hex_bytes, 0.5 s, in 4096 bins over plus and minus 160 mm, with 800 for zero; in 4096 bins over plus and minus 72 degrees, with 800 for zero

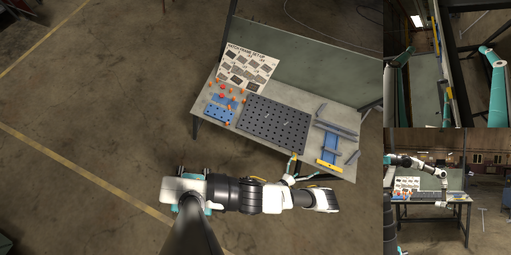R 800 1140 130, 84 16 53, -42 79 44, 175, tips 0 -96 200, 84 48 199, -83 47 200. Base. Camera 1963, 0 93 36, 100 0 0

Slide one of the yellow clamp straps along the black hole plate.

8047EC7F88008008001078008008008008008007F880F7FC800800800
